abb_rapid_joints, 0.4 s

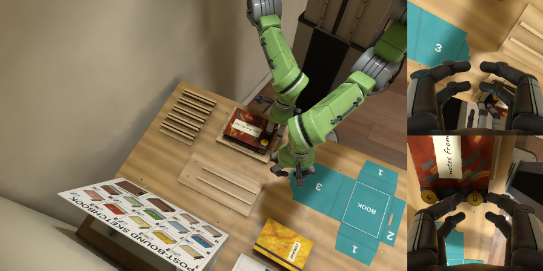R joints -49 -23 39 85 136 125 -12, 293 42 67, 0 -1 -100, -96 -29 0, 35, tips 19 -25 146, 18 26 147, -18 25 146, -18 -26 146. L joints -6 -21 43 86 126 139 -100, 416 166 118, 0 0 -100, 61 -79 0, 12, tips 18 14 131, 18 -14 131, -18 -14 131, -18 14 131. Torso joints 848. Base. Camera 779 253 1014, -28 -36 -89, -66 75 -9
T_ROB_R: MoveAbsJ [-49.0,-23.4,39.0,84.7,135.5,125.1,-11.7], vmax, fine, tool0;
T_ROB_R: g_MoveTo 34.9;
T_ROB_R: Set_thumb [18.8,-25.3,146.1];
T_ROB_R: Set_index [18.4,25.7,146.6];
T_ROB_R: Set_middle [-18.4,25.2,146.2];
T_ROB_R: Set_ring [-18.4,-25.9,146.4];
T_ROB_L: MoveAbsJ [-5.6,-21.3,43.5,86.3,126.5,139.1,-100.1], vmax, fine, tool0;
T_ROB_L: g_MoveTo 12.1;
T_ROB_L: Set_thumb [18.4,13.9,130.7];
T_ROB_L: Set_index [18.4,-14.2,130.8];
T_ROB_L: Set_middle [-18.4,-14.0,130.8];
T_ROB_L: Set_ring [-18.4,14.3,130.7];
Set_torso [847.5];
Set_base [0.0,0.0,0.0];

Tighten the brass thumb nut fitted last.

T_ROB_R: MoveAbsJ [-49.6,-27.9,43.8,83.2,137.0,123.1,-51.6], vmax, fine, tool0;
T_ROB_R: g_MoveTo 35.0;
T_ROB_R: Set_thumb [18.5,-25.3,146.2];
T_ROB_R: Set_index [18.4,26.0,146.5];
T_ROB_R: Set_middle [-18.4,25.3,146.1];
T_ROB_R: Set_ring [-18.4,-26.2,146.4];
T_ROB_L: g_MoveTo 11.8;
T_ROB_L: Set_thumb [18.4,14.1,130.7];
T_ROB_L: Set_index [18.4,-14.6,131.0];
T_ROB_L: Set_middle [-18.4,-14.3,130.7];
T_ROB_L: Set_ring [-18.4,14.2,130.8];
Set_base [0.0,0.1,0.0];
